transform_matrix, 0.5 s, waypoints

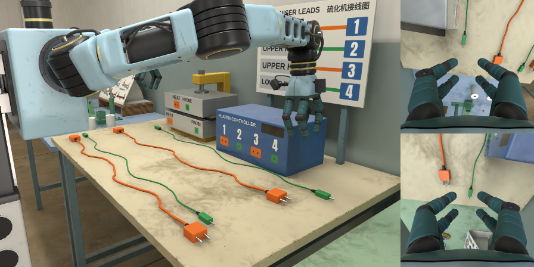R 542 -405 166, 1 -10 -100, 99 14 -1, 35, tips 19 -26 131, 19 25 131, -19 25 131, -19 -25 131. L 540 415 192, 0 0 -100, -99 -15 0, 34, tips 19 26 131, 19 -24 131, -19 -24 131, -19 24 131. Base. Camera -110 -878 375, 56 78 -27, 81 -59 -1
right matrix: -0.137 0.991 0.007 0.542 0.986 0.137 -0.098 -0.405 -0.098 -0.007 -0.995 0.166; gripper: 0.035; thumb: 0.019 -0.026 0.131; index: 0.019 0.025 0.131; middle: -0.019 0.025 0.131; ring: -0.019 -0.025 0.131
left matrix: 0.153 -0.988 -0.004 0.540 -0.988 -0.153 -0.003 0.415 0.002 0.004 -1.000 0.192; gripper: 0.034; thumb: 0.019 0.026 0.131; index: 0.019 -0.024 0.131; middle: -0.019 -0.024 0.131; ring: -0.019 0.024 0.131
base: 0.000 0.000 0.000

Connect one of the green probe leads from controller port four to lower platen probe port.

right matrix: -0.024 1.000 0.000 0.558 0.995 0.024 -0.098 -0.424 -0.098 -0.002 -0.995 0.110; gripper: 0.036; thumb: 0.019 -0.027 0.131; index: 0.019 0.026 0.131; middle: -0.019 0.026 0.131; ring: -0.019 -0.026 0.131
left matrix: 0.001 -1.000 -0.002 0.556 -1.000 -0.001 -0.002 0.419 0.002 0.002 -1.000 0.140; gripper: 0.035; index: 0.019 -0.026 0.131; middle: -0.019 -0.026 0.131; ring: -0.019 0.026 0.131
